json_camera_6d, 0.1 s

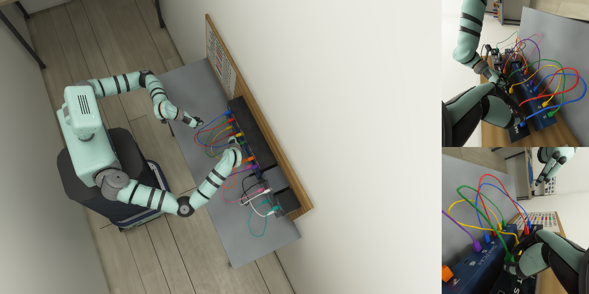R 91 -16 1593, 53 7 84, -41 -85 33, 3, tips 14 28 104, 16 49 105, 6 38 52. L -102 -129 1594, 48 -23 85, -72 -66 23, 0, tips 13 -32 104, 13 -47 106, 5 -36 62. Base. Camera 2576, 2 -35 -94
{"right": {"position": [0.091, -0.016, 1.593], "rotation": [-0.739, 0.523, 0.426, -0.410, -0.850, 0.331], "gripper": 0.003, "thumb": [0.014, 0.028, 0.104], "index": [0.016, 0.049, 0.105], "middle": [0.006, 0.038, 0.052]}, "left": {"position": [-0.102, -0.129, 1.594], "rotation": [-0.506, 0.718, 0.479, -0.718, -0.658, 0.228], "gripper": 0.000, "thumb": [0.013, -0.032, 0.104], "index": [0.013, -0.047, 0.106], "middle": [0.005, -0.036, 0.062]}, "base": [0.000, 0.000, 0.000]}

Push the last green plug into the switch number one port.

{"right": {"position": [0.092, -0.016, 1.593], "rotation": [-0.738, 0.524, 0.426, -0.411, -0.849, 0.332], "gripper": 0.000, "thumb": [0.016, 0.050, 0.095], "index": [0.018, 0.028, 0.095], "middle": [0.006, 0.038, 0.052]}, "left": {"position": [-0.102, -0.129, 1.595], "rotation": [-0.506, 0.718, 0.479, -0.718, -0.658, 0.227], "gripper": 0.000, "thumb": [0.013, -0.031, 0.105], "index": [0.013, -0.047, 0.106], "middle": [0.005, -0.036, 0.062]}, "base": [0.000, 0.000, 0.000]}
